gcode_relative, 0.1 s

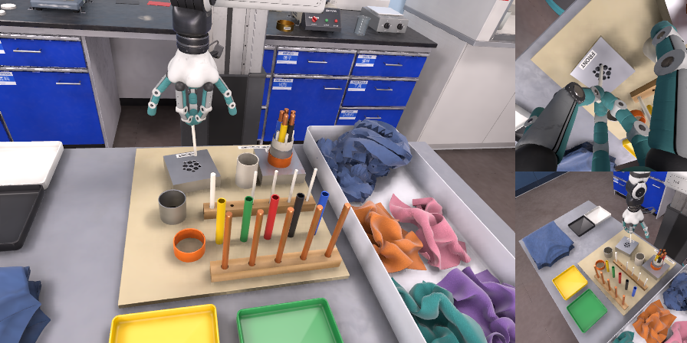R 356 -121 168, 0 0 -100, 100 -1 0, 0, tips 0 -7 145, 89 -29 145, 4 5 146, -6 8 146, -88 -29 145. Camera 995 -156 548, -74 23 -63, 21 97 11

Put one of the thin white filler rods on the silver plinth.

G91 G1 X-0.1 Y0.0 Z-0.9 A-0.2 B-0.2 C0.0 S2.0
